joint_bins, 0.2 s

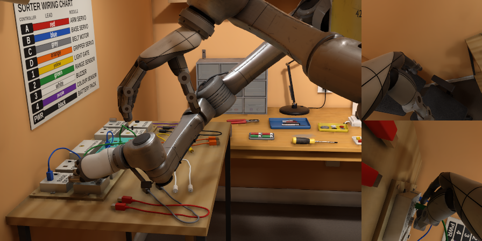R joints 49 21 -69 61 -19 -72 32, 805 -202 53, 36 -83 -42, 92 39 2, 6, tips 17 35 121, 19 65 123, 7 49 68, -11 46 61. L joints 60 59 -42 124 56 -95 67, 638 220 338, 0 0 -100, -100 0 0, 104, tips 9 10 133, 25 -112 135, 6 -113 135, -11 -113 131. Torso joints 759. Base. Camera 757 989 545, -19 -94 -28, -98 21 -4

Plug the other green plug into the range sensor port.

128 128 128 128 128 128 128 17 128 128 129 128 129 128 128 128 131 128 126 132 128 128 128 128 128 128 128 255 128 128 128 128 128 128 128 128 128 128 128 128 128 128 128 128
